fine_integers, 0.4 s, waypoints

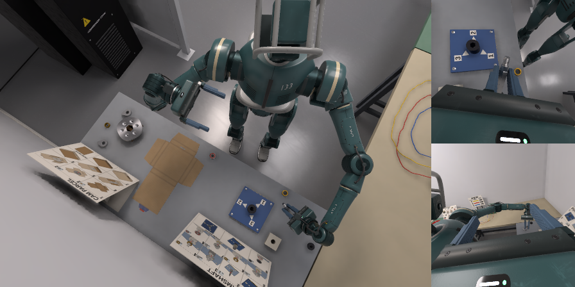R 333 -150 596, 15 99 -7, 99 -15 -3, 110. L 519 221 141, -36 -56 -75, -84 54 0, 19. Base. Camera 619 -20 1304, -25 -13 -96, -28 96 -5
33336,-14950,59586,-13886,-11573,-12635,11000,51905,22091,14052,11819,-21694,4478,1862,0,0,0

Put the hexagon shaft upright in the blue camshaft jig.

33291,-14944,59598,-13883,-11578,-12638,11000,52799,18027,15202,13281,-17322,7774,0,-16,-14,-1
